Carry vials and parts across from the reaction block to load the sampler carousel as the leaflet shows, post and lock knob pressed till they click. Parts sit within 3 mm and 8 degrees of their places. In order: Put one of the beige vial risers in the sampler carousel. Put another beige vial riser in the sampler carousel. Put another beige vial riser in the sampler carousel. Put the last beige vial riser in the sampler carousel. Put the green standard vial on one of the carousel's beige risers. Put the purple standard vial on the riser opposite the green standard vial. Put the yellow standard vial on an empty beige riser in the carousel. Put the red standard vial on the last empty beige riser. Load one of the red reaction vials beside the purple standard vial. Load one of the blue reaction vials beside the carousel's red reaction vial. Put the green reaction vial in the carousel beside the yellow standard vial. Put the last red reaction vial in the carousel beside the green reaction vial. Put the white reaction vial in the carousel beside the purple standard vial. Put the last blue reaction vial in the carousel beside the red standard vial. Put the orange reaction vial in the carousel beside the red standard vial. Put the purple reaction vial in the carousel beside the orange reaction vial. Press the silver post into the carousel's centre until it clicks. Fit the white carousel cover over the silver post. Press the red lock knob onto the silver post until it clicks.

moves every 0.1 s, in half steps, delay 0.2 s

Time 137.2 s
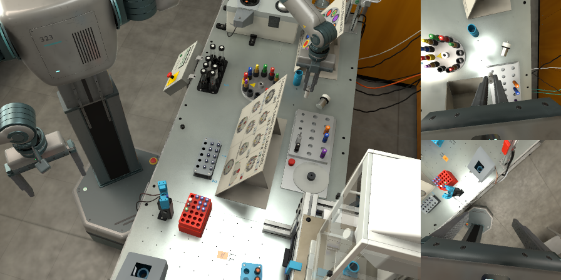C557 R400741377499600500410499457128e316674362 L595799507501600499596499472015e540706569

L354500565e416508600
L352504565e415504591
L352508563e414500585
L357514559e417502574
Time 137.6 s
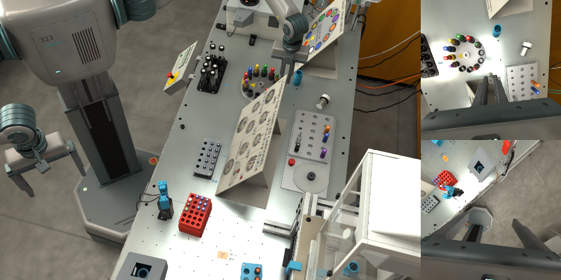C557 R400741376499600500410499457128e316674362 L576799516501600499596499472015e527708586

L378522550e432498557
L404530539e448500541
L438534528e471500522
L466530516e486504510
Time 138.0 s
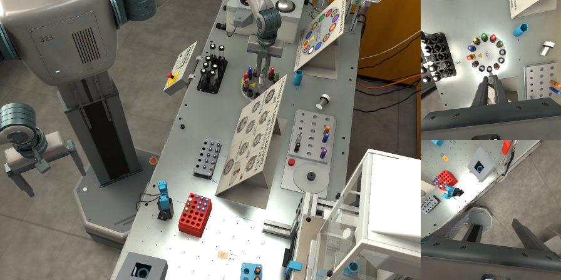C557 R400741377499600500410499457128e316674362 L552801526501600499596499472015e514708599

L485520508
L493510505
hold
hold
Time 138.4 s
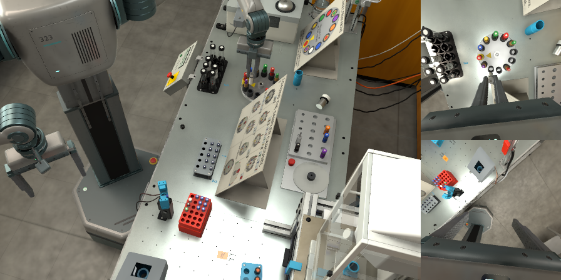C557 R400741376499600500410499457128e317674362 L545806529500600499596500472015e510708602

hold
hold
L500514500
L502530500
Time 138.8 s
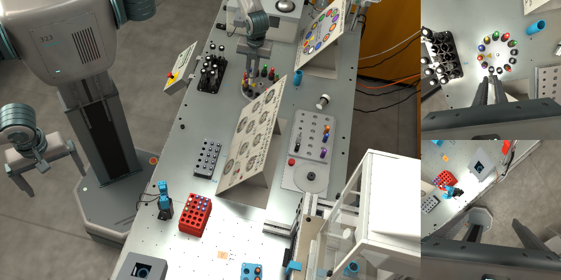C557 R400741376499600500410499457128e316674362 L545806530500600499596500472015e510708602

L502544500
L502552500e518514484
L500548500
L500542502
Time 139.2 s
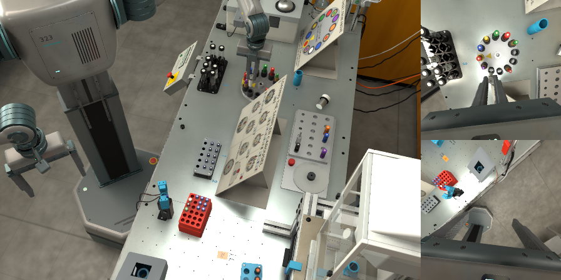C557 R400741376499600500410499457128e316674362 L545810530500600499596500472015e511709601

L498534502
L498528502
L498530502
L498534502
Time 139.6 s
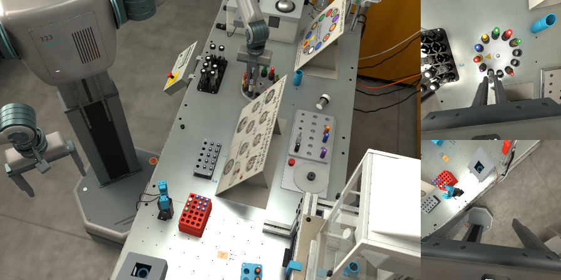C557 R400741376499600500410499457128e316674362 L546817530500600499596500472015e514710599

L498532502e512510489
L497526504
hold
hold
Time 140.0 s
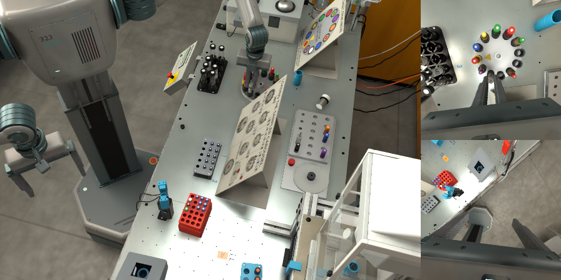C557 R400741376499600500410499457128e316674362 L546823530500600499596500472015e516711597

hold
hold
hold
L498502502500500500514
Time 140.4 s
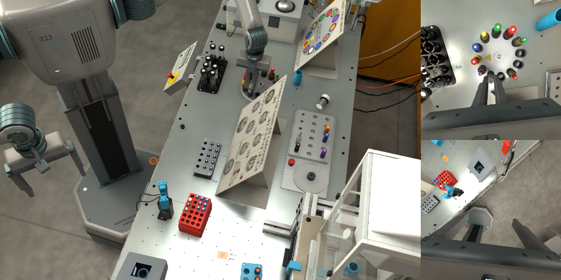C557 R400741376499600500410499457128e316673362 L546824530500600499596500472015e516712597

hold
hold
hold
L496486499
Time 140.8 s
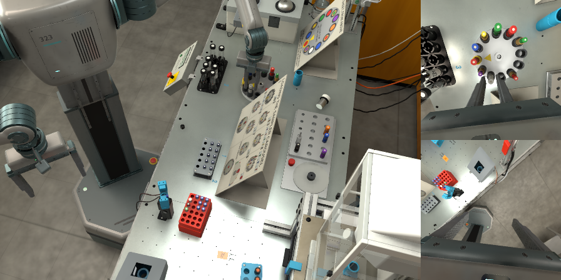C557 R401741376499600500410499457128e317674362 L546825530500600499596500472029e516712597

L496470499
L502444498e488488511
L517418496e486486512
L544402490e497484504
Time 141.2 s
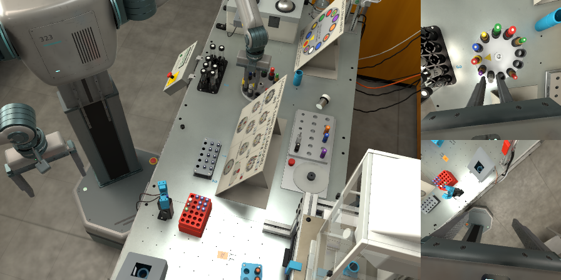C557 R400741376499600500410499457128e316674362 L546822530500600499596500472029e515712597

L575398482e518484486
L605408470e543490464
L625426458e562494446
L635444446e579494426
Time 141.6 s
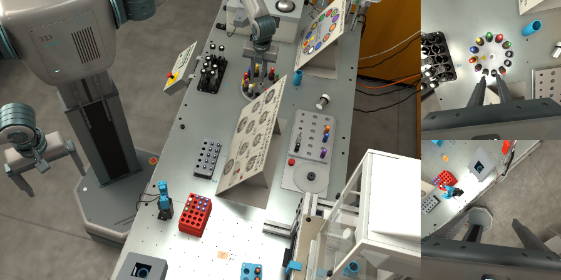C557 R400741377499600500410499457128e316674362 L551810529500600499596499472029e514709599

L636458436e587494411
L631470425e593492396
L625478414e592490385
L616486403
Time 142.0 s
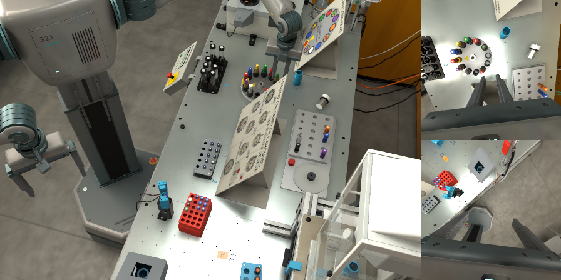C557 R401741376499600500410499457128e317674362 L574800520499600499596500472029e524708589

L608492392
L601502381
L594512374
L588524371
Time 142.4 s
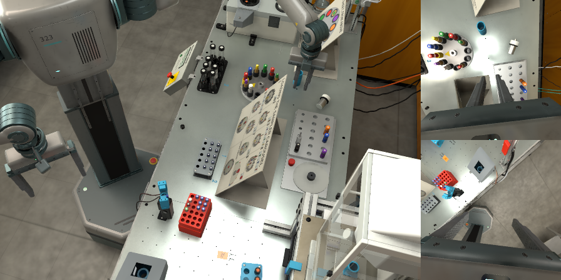C557 R400741376499600500410499457128e316674362 L592799505499600499596501472029e538706571

L584536372
L577548377
L567562382
L552570398e521540329
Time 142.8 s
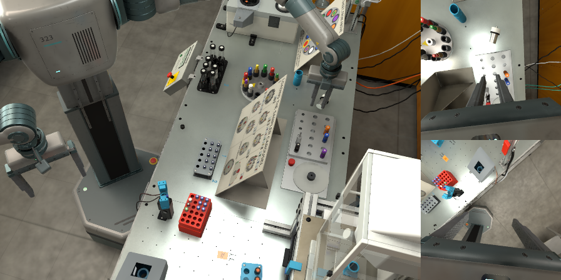C557 R400741376499600500410499457128e316673362 L606803485499600499596501472029e549703546

L537574424
L523564453
L511550475
L501532492
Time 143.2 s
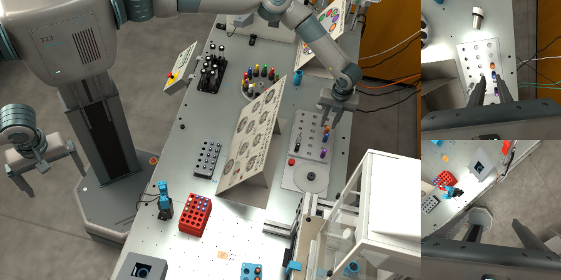C557 R401741376499600500410499457128e316673362 L614813470499600499596501472029e553708520

L498516500
L496506499
hold
hold
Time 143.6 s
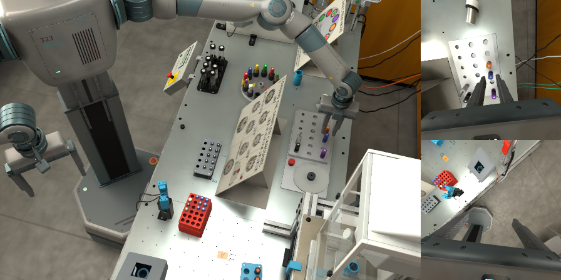C557 R400741377499600500410499457128e316673362 L615819468500600499596500472029e553712514

hold
hold
hold
hold
L495494503
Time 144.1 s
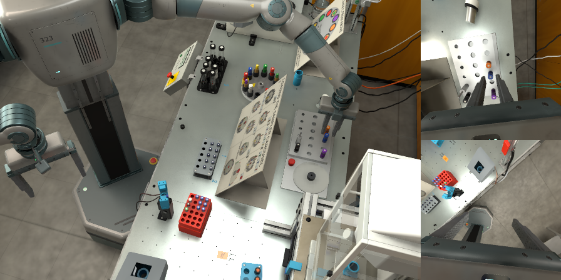C557 R400741376499600500410499457128e316674362 L615819468500600499596500472029e553713513

L495494503
hold
hold
hold
L496508501
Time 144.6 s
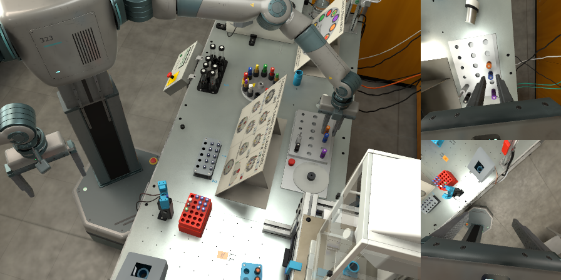C557 R400741376499600500410499457128e316673362 L615819468500600499596500472029e553713514

L496518501
L496528499
L496530497
L496526497
L496520497
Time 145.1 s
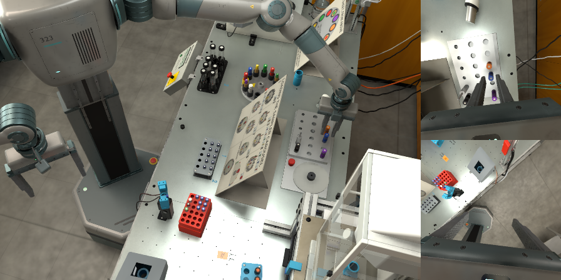C557 R400741376499600500410499457128e316674362 L615821468500600499596500472029e553714513

hold
L498504502
hold
L498498502500500500471
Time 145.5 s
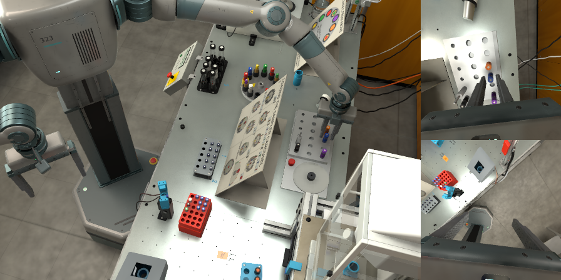C557 R400741376499600500410499457128e316674362 L615825467500600499596500472029e552717510

hold
hold
L496496501
L496494501
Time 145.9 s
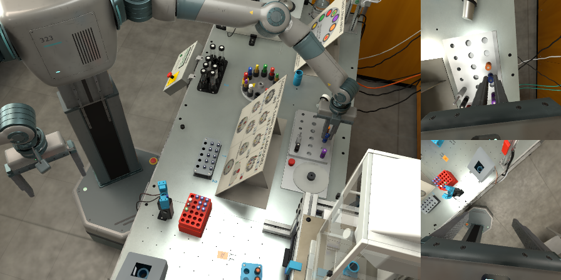C557 R400741377499600500410499457128e316673362 L615826468500600499596500472015e552717510

L495480503
L495462503
L495434503
L493410505
